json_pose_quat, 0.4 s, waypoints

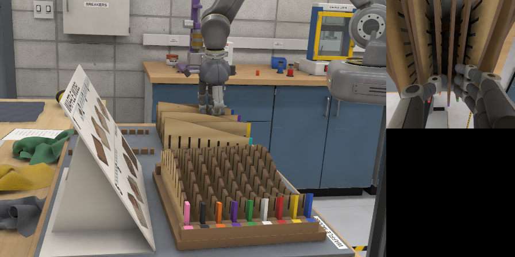R 499 -48 93, -3 -9 -100, 38 -92 7, 15, tips 0 -20 176, 30 19 178, 0 18 178, -30 19 178. Base. Camera 275 1353 428, 19 -94 -27, -98 -21 5
{"arm": {"position": [0.499, -0.048, 0.093], "rotation": [0.040, 0.980, 0.193, -0.023], "gripper": 0.015, "thumb": [0.000, -0.020, 0.176], "index": [0.030, 0.019, 0.178], "middle": [0.000, 0.018, 0.178], "ring": [-0.030, 0.019, 0.178]}, "base": [0.000, 0.000, 0.000]}

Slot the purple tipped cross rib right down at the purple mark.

{"arm": {"position": [0.499, -0.048, 0.088], "rotation": [0.041, 0.980, 0.193, -0.022], "index": [0.030, 0.018, 0.178], "ring": [-0.030, 0.018, 0.178]}}
